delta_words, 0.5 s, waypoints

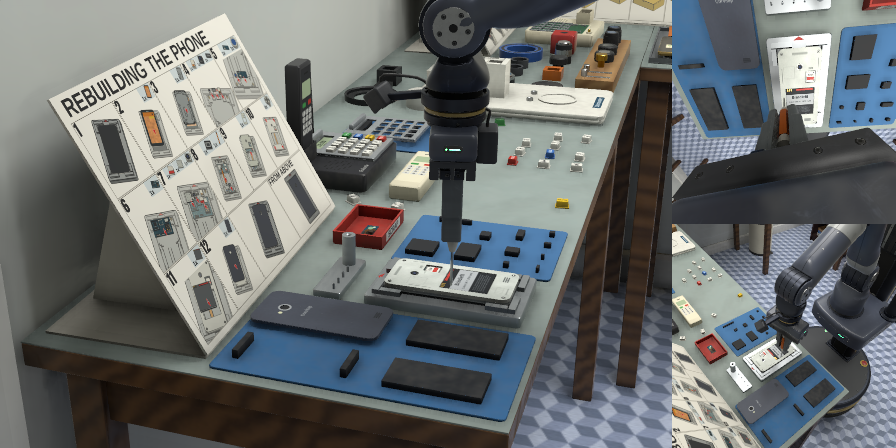R 118 439 1016, 0 100 0, 13 0 99, 14. Base. Camera 537, -1 39 92, 100 2 0

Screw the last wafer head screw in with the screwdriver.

R left 47 down 1 away 16 ccw 64 tipleft 1 close 14 B500500500
